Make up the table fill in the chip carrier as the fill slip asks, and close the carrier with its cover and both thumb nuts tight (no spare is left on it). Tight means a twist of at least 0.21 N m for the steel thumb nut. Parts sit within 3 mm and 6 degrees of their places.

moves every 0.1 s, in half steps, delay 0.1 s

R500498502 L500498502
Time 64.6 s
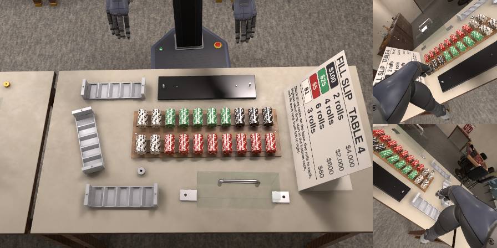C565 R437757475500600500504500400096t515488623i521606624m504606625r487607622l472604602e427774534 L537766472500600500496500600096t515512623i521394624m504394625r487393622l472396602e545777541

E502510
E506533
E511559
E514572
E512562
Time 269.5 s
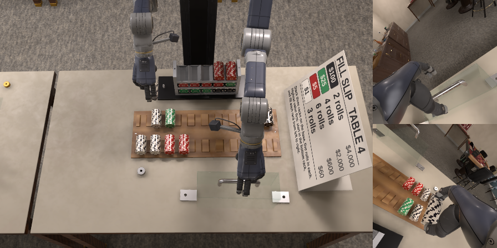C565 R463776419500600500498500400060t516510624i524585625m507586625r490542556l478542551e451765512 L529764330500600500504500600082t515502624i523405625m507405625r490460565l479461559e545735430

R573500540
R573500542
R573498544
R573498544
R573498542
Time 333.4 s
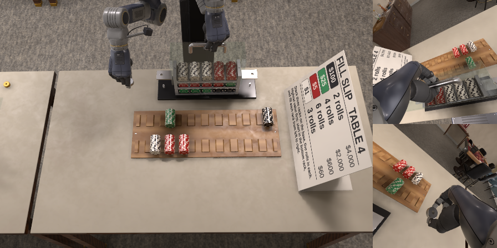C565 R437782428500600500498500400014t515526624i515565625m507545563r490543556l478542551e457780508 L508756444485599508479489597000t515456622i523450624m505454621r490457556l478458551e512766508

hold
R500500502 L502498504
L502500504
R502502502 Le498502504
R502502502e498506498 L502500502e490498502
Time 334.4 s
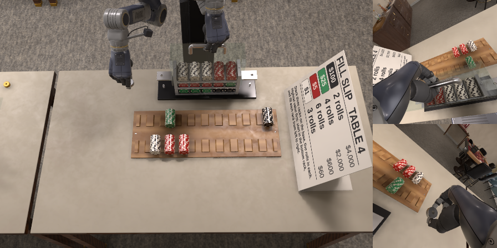C565 R437783428500600500498500400014t515526624i515565625m507545563r490543556l478542551e458782508 L508758444485599508479489597000t515456622i523450624m505454621r490457556l478458551e513768509

R500506502e498510498 L502504504e498508502
R500506504e498510498 L502504504e498508502
R502506504e500510500 L502504502t496476488m499511492e496508500
R502508502e500510500 L500504502e496508500
R502508502e500512498 L502504502e496508500
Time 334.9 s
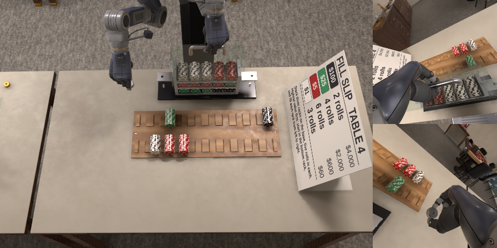C565 R437786428500600500498500400013t514526624i515565625m507545563r490543556l478542551e457784508 L508760444485599508479489597000t514456622i523450624m505454621r490457556l478458551e513770509

R502508502e500512498 L502504502e496508502
R502508504e500512500 L502506502e498508502
R500508504e498512500 L502506504e498510502
R500508502t502514496e498512498 L502506504e498510500
R502508502e500512498 L502504502e498510500
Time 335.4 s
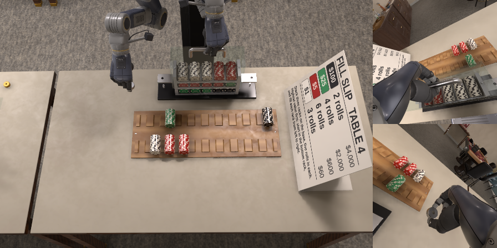C565 R437788428500600500498500400013t514526624i515565625m507545563r490543556l478542551e457787508 L508763445485599508479489597000t514456622i523450624m505454621r490457556l478458551e513773509

R502508502e500512498 L502506502e492506500
R502508502e500512500 L502506502e498510502
R502508504e500510500 L500506502e494506500
R502510504e500510500 L502504502e498510500
R500510502e500512500 L502506504e500510500
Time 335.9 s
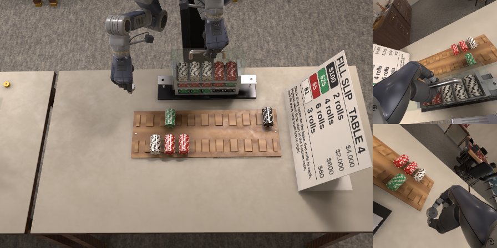C565 R437791428500600500498500400013t514527624i515565625m507545563r490543556l478542551e458790508 L508766444485599508479489597000t514456622i523450624m505454621r490457556l478458551e513776509

R500508502e500510498 L502506504e500510502
R502506502e500510498 L502504502e498508502
R502506502e498510498 L502504502e490504498
R502508502e498510500 L502504502e496508500
R502506504e500510500 L502504502e500508500
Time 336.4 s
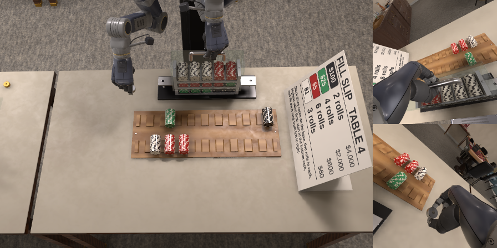C565 R437794428500600500498500400013t514527624i515565625m507545563r490543556l478542551e457793507 L508768444485599508479489597000t514456622i523450624m505454621r490457556l478458551e513779509

R502506504t503514496e500508500 L502502502e498508502
R502506502e500508500 L502502504e498506502
R500506502e500508498 L500502504e498506502
R500504502e500508498 L500502502e498506500
R502504504e500506498 L502500502e496504500
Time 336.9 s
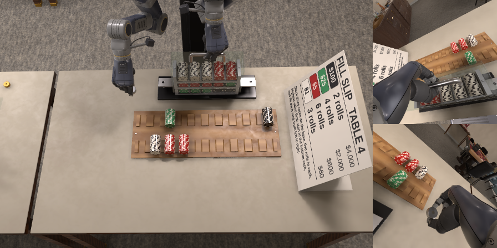C565 R437796428500600500498500400013t516527624i515565625m507545563r490543556l478542551e457795507 L508770445485599508479489597000t514456622i523450624m505454621r490457556l478458551e513781509

Re500506500 L502500502e496504500
R502502502 L502500502e498502502
R502502502 Le498502502
Re498504498 L502498502
hold
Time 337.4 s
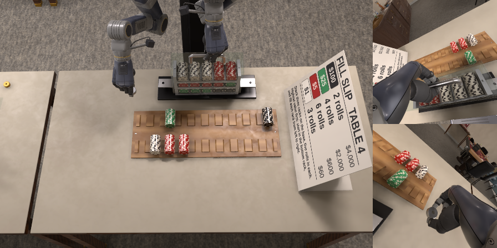C565 R437797428500600500498500400013t516527624i515565625m507545563r490543556l478542551e458795508 L508771444485599508479489597000t514456622i523450624m505454621r490457556l478458551e513781509

hold
R500498502
L502496504
hold
hold
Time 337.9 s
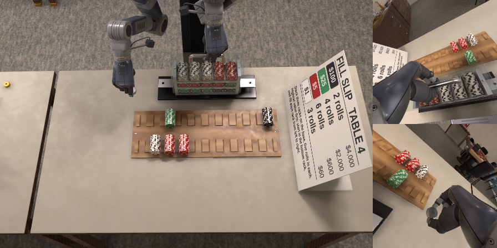C565 R437797428500600500498500400013t516527624i515565625m507545563r490543556l478542551e457796507 L508772445485599508479489597000t514456622i523450624m505454621r490457556l478458551e512782509

Rt500514497
L502496502500498500500
L502496502500496500500
hold
hold
hold
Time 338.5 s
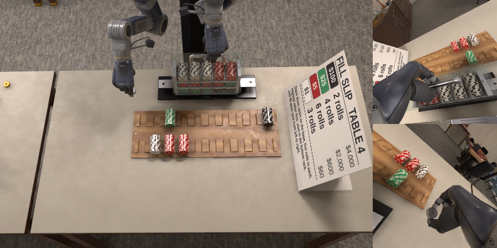C565 R437797428500600500498500400014t514526624i515565625m507545563r490543556l478542551e457796508 L508772444485599508477488597000t514456622i523450624m505454621r490457556l478458551e512781509

hold
R502500502
hold
R502502502 L502498502
R502504502e500508498 L502500502e492502500
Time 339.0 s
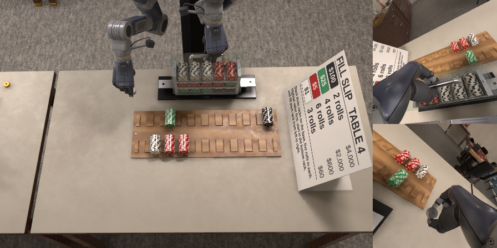C565 R437797428500600500498500400014t514526624i515565625m507545563r490543556l478542551e458796508 L508772444485599508477488597000t514456622i523450624m505454621r490457556l478458551e513782509

R502504504e498512496 L502502502e496508502
R500504504e498510496 L502502502e498508502
R500506502e500508498 L500502502e500508502
R502508502e500510498 L502504504e500508502
R502498502e500500500 L502494502500500500500t505471484i496518491m499509495
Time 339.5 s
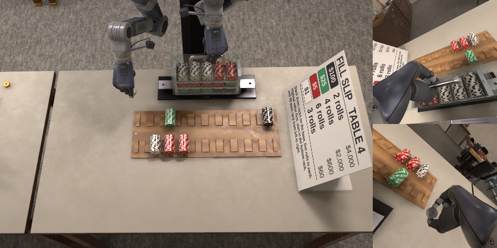C565 R437799428500600500498500400014t514526624i515565625m507545563r490543556l478542551e458798508 L508773444485599508477489597000t514456622i523450624m505454621r490457556l478458551e512784509

hold
Lt503472485i496519490m499509494
hold
Rt502514496 L502496504
Li496520490
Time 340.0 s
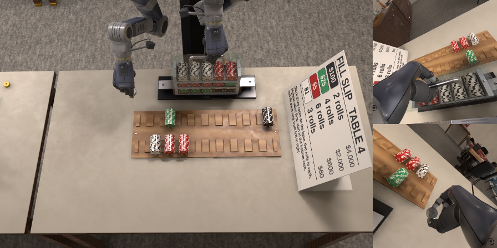C565 R437799428500600500498500400014t514526624i515565625m507545563r490543556l478542551e458798508 L508773444485599508477489597000t515456622i522449625m506454621r490457556l478458551e512783509

hold
L502494502500504500500
hold
hold
hold
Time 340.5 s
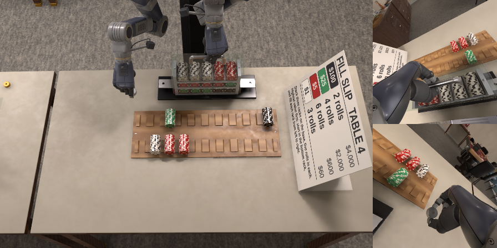C565 R437799428500600500498500400013t515527624i515565625m507545563r490543556l478542551e458798508 L509773444485599509479488597000t515455622i523449625m506454621r490457556l478458551e512783509

L500496502498498500500
hold
hold
Lt501472485m499508495
hold
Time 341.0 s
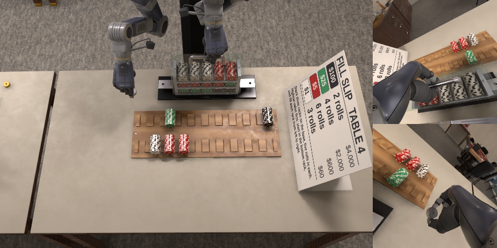C565 R437799428500600500498500400013t515527624i515565625m507545563r490543556l478542551e458798508 L508773444485599508478489597000t515455622i523449625m506454621r490457556l478458551e512783509

L502496504
hold
hold
hold
hold
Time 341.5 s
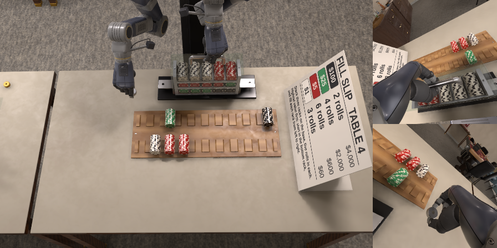C565 R437799428500600500498500400013t515527624i515565625m507545563r490543556l478542551e458798508 L508773444485599508478489597000t515455622i523449625m506454621r490457556l478458551e512783509

hold
Lt501471484
hold
hold
hold
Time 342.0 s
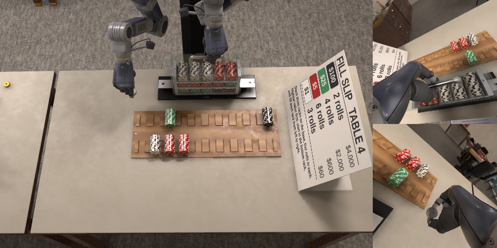C565 R437799428500600500498500400013t515527624i515565625m507545563r490543556l478542551e458798508 L508773444485599508478489597000t515455622i523449625m506454621r490457556l478458551e512783509

hold
hold
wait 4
Lt500471483i495519490
hold
hold
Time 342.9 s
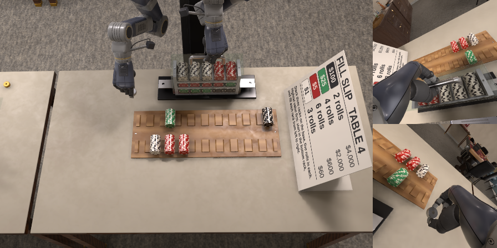C565 R437799428500600500498500400013t515527624i515565625m507545563r490543556l478542551e458798508 L508773444485599508478489597000t515455622i524449625m506454621r490457556l478458551e512783509

hold
L502498502
R500502504
R500504504e500506500 L502500502m499507496e498504500
R502504502e498510496 L502502504e498506500
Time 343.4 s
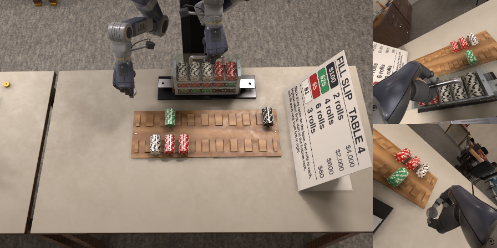C565 R437800428500600500498500400013t515527624i515565625m507545563r490543556l478542551e458798508 L508773444485599508478489597000t515455622i524450625m506454621r490457556l478458551e513784509

R502498502e500500500 L502494502
Lt504471484i494519490
Lt502472484
hold
Lm498506496
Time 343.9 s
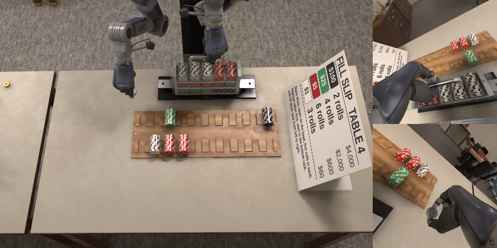C565 R437800428500600500498500400013t515527624i515565625m507545563r490543556l478542551e458798508 L508773444485599508478489597000t516455622i524449625m507454621r490457556l478458551e512784509

hold
Lm499508495
Lm501513491
hold
Lm500509494
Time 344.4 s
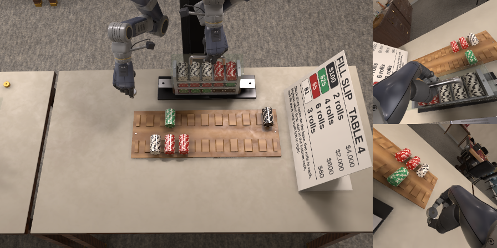C565 R437800428500600500498500400013t515527624i515565625m507545563r490543556l478542551e458798508 L508773444485599508478489597000t515454622i524449625m505454620r490457556l478458551e512784509

hold
hold
hold
hold
hold
hold
Lt503472484i494520490m500509495l501502502
hold
Ll501502502
Ll502502502
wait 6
L502496504498498500500
L502496504498496500500
L502494502500496500500
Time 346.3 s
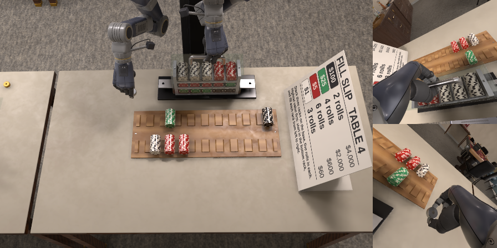C565 R437800428500600500498500400013t515527624i515565625m507545563r490543556l478542551e458798508 L508773444485599507477490597000t515454622i524449625m505454621r490457556l480462554e513784509

hold
hold
L502496504
hold
hold
hold
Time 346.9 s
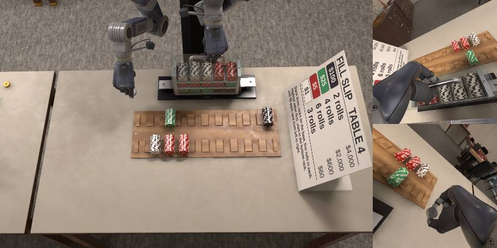C565 R437800428500600500498500400013t515527624i515565625m507545563r490543556l478542551e458798508 L508773444485599507476489596000t515454622i524449625m505454621r490457556l480462554e512784509

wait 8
L500496502
L498496502
hold
Rt503514496i502486496
hold
